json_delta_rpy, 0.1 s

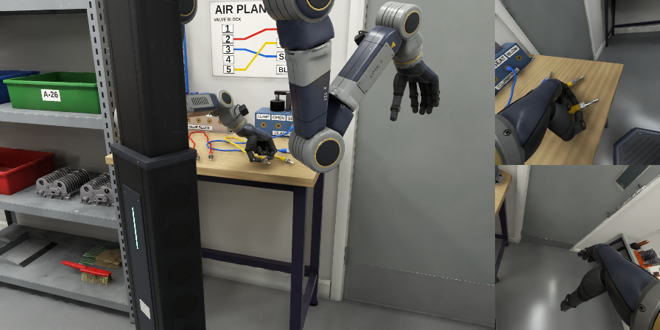R 417 -267 1071, 0 0 -100, 100 0 0, 96, tips 15 -12 123, 21 106 124, 4 106 125, -13 107 122, -28 104 102. L 344 150 852, -8 -30 -95, -97 23 1, 5, tips 18 -32 106, 18 -60 107, 7 -44 70, -10 -40 62, -21 -39 56. Base. Camera -486 -710 1276, 62 70 -34, 75 -67 -1

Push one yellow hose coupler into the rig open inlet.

{"left": {"grip": 0.00, "middle": {"middle_x": 0.0, "middle_y": -0.1, "middle_z": -1.8}, "ring": {"ring_x": 0.1, "ring_y": 0.1, "ring_z": -1.8}}}
